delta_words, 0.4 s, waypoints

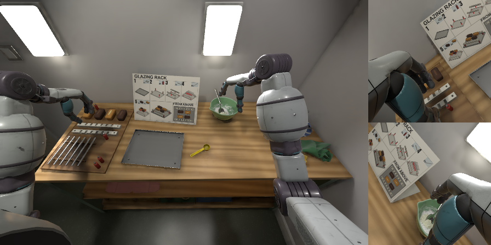R 234 443 564, 0 100 0, -43 0 90, 119, tips 21 -14 152, 30 130 154, 6 130 155. L -455 443 461, 0 100 0, -17 0 -99, 42, tips 21 -27 153, 34 -89 154, 9 -89 154. Base. Camera 697, 0 73 68, 100 0 0

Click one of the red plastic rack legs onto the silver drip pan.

R right 0t500500500i500500500m500500500 L right 0 tipaway 0 open 1t500500500i500500500m500500500 B510535485
